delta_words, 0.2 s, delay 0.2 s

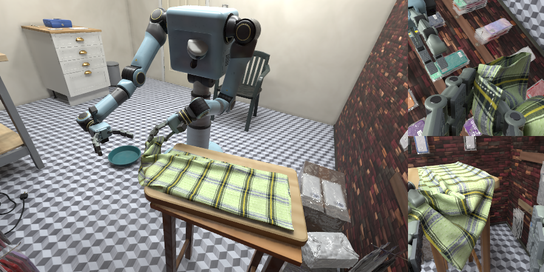R -292 430 589, 78 0 -63, -63 1 -78, 104. L -178 436 628, -79 51 -33, 58 81 -13, 3. Camera 1174, 4 54 84, 100 -7 0

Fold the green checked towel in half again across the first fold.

R right 0 L left 15 up 74 near 54 tipaway 19 ccw 15 tipleft 17 close 3
